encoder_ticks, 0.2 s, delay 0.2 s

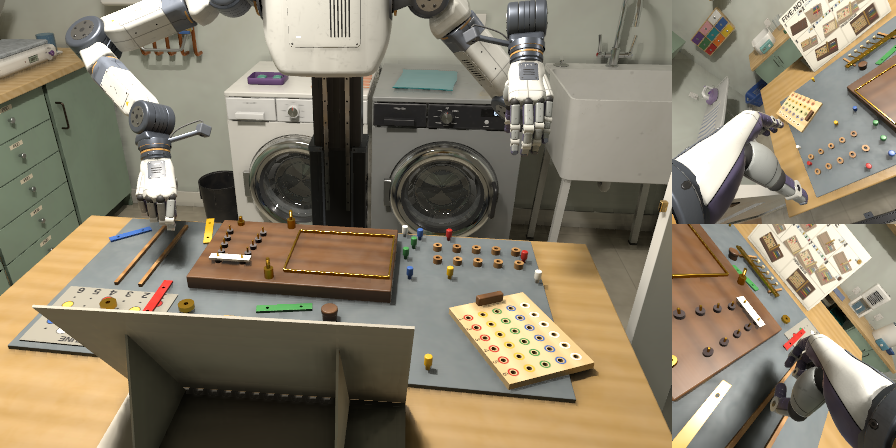R joints 22 72 -56 120 32 -42 43, 436 -284 930, 0 0 -100, 95 33 0, 15, tips 17 26 106, 17 68 107, 6 44 74, -10 40 66, -22 39 59. L joints -12 40 36 140 52 -99 12, 368 388 1112, 0 0 -100, -100 0 0, 96, tips 15 12 123, 21 -106 124, 4 -106 125, -13 -107 122, -28 -104 102. Torso joints 839. Base. Camera 1417 181 1490, -87 -11 -48, -12 99 -2
2298,2868,1413,3419,2411,1573,2539,15,17,26,106,17,68,107,6,44,74,-10,40,66,-22,39,59,1913,2502,2456,3639,2645,925,2181,96,15,12,123,21,-106,124,4,-106,125,-13,-107,122,-28,-104,102,839,0,0,2048

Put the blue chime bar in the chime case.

2292,3030,1346,3371,2682,1821,2216,15,17,26,106,18,68,107,6,44,73,-10,40,66,-21,39,59,1913,2502,2455,3639,2645,925,2182,96,15,12,123,21,-106,124,4,-106,125,-13,-107,122,-28,-104,102,839,0,0,2048
